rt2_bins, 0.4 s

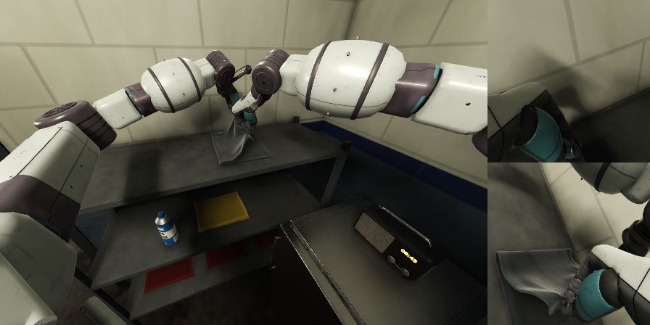R 681 271 1321, 40 -8 -91, 25 97 2, 0, tips 21 53 153, 24 74 155, 9 56 79. L 827 403 1329, 22 -21 -95, -75 -66 -3, 0, tips 22 -43 154, 26 -63 155, 9 -56 78. Head 25 33. Camera 117 37 1563, 76 35 -54, 42 -91 0

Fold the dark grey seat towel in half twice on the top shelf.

0 141 114 104 128 128 128 254 128 128 128 128 128 128 128 128 128 142 113 104 128 128 128 255 128 128 128 128 128 128 128 128 128 128 128
